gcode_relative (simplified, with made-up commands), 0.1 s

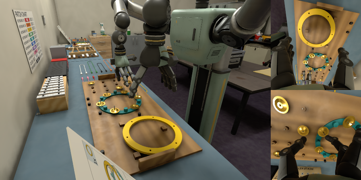R 477 -95 902, -1 3 -100, -12 99 3, 54, tips 0 -37 145, 23 102 129, 0 35 147, -23 102 129. L 510 280 1013, 0 0 -100, 100 0 0, 126, tips 0 76 145, 23 -74 147, 0 -74 147, -23 -74 147. Base. Camera 769 685 1239, -39 -81 -43, -90 44 0

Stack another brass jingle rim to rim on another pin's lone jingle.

T1 G91 G1 X0.2 Y-5.9 Z0.1 A0.0 B0.0 C3.8 S54.4
